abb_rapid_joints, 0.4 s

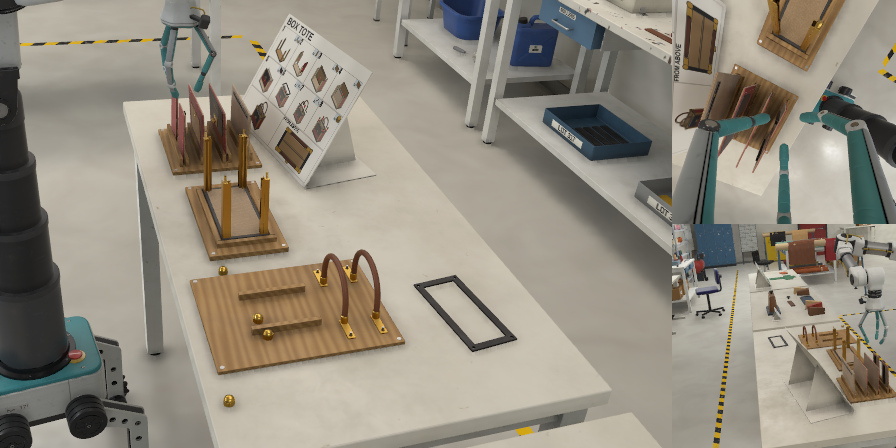R joints 105 24 -112 110 -82 72 92, 388 0 190, -1 -1 -100, -98 17 1, 54, tips 0 -32 200, 29 17 200, -29 17 200. Torso joints 482. Base. Camera -88 -1647 909, 41 75 -53, 90 -43 8
MoveAbsJ [104.7,24.4,-111.8,110.4,-82.3,71.6,92.1], vmax, fine, tool0;
g_MoveTo 53.7;
Set_thumb [0.0,-31.5,199.8];
Set_index [29.5,17.2,199.8];
Set_middle [-29.5,17.2,199.8];
Set_torso [482.1];
Set_base [0.0,0.0,0.0];

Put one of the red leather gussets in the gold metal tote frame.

MoveAbsJ [102.7,21.6,-111.8,108.3,-83.7,70.4,90.4], vmax, fine, tool0;
g_MoveTo 32.5;
Set_thumb [0.0,-20.3,198.8];
Set_index [19.6,11.4,198.8];
Set_middle [-19.6,11.4,198.8];
